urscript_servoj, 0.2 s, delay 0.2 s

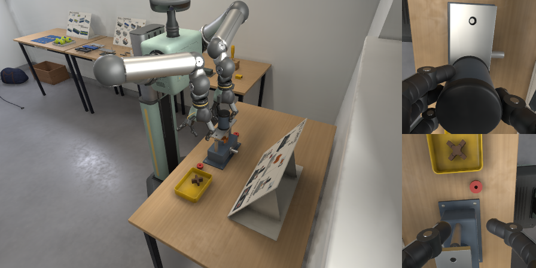R joints 141 62 -128 132 -82 22 -26, 392 -313 1004, 0 0 -100, -100 0 0, 36, tips 0 -28 145, 23 103 129, 0 26 147, -23 102 129. L joints 127 -15 -107 86 -64 37 13, 422 -164 1019, 0 1 -100, 100 -3 0, 47, tips 0 33 145, 23 -23 147, 0 -32 146, -23 -21 146. Torso joints 689. Base. Camera 820 -1002 1625, -42 68 -60, 86 51 -3
servoj([2.4649, 1.0790, -2.2324, 2.3120, -1.4235, 0.3835, -0.4453]) # right
rq_move(182) # right
set_thumb([0.000, -0.028, 0.145]) # right
set_index([0.023, 0.103, 0.129]) # right
set_middle([0.000, 0.026, 0.147]) # right
set_ring([-0.023, 0.102, 0.129]) # right
servoj([2.2187, -0.2576, -1.8747, 1.5081, -1.1224, 0.6481, 0.2211]) # left
rq_move(160) # left
set_thumb([0.000, 0.033, 0.145]) # left
set_index([0.023, -0.023, 0.147]) # left
set_middle([0.000, -0.032, 0.146]) # left
set_ring([-0.023, -0.021, 0.146]) # left
set_torso([0.689])
set_base([0.000, 0.000, 0.0000])

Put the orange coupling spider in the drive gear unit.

servoj([2.4647, 1.0794, -2.2324, 2.3134, -1.4231, 0.3828, -0.4442]) # right
set_index([0.023, 0.102, 0.130]) # right
set_ring([-0.023, 0.103, 0.129]) # right
servoj([2.2089, -0.2560, -1.8782, 1.5135, -1.1187, 0.6355, 0.2247]) # left
rq_move(189) # left
set_thumb([0.000, -0.002, 0.132]) # left
set_index([0.023, -0.003, 0.140]) # left
set_middle([0.000, -0.009, 0.139]) # left
set_ring([-0.023, -0.003, 0.140]) # left
